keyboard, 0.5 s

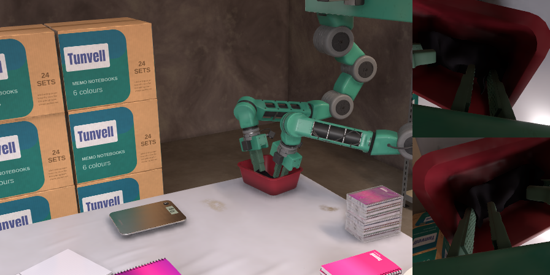R 174 752 1826, 18 95 -27, 54 -32 -78, 23. L 233 752 1743, -18 95 27, 54 33 -78, 23. Base. Camera 790, -1 32 95, 100 4 0

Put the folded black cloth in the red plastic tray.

R> a11 r69 w15 i11 j8 z17 L> d11 r68 s16 k11 l8 z17
